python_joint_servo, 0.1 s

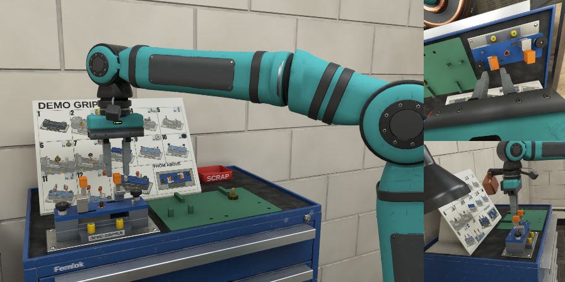R joints -30 3 83 0 94 40, 603 309 121, -1 0 -100, 18 98 0, 26. Camera -133 594 323, 79 -58 -18, -59 -81 1
arm.servo_j([-0.517, 0.055, 1.444, 0.003, 1.645, 0.699])
arm.gripper.move(0.026)

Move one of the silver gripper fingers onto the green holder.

arm.servo_j([-0.517, 0.048, 1.506, 0.002, 1.587, 0.698])
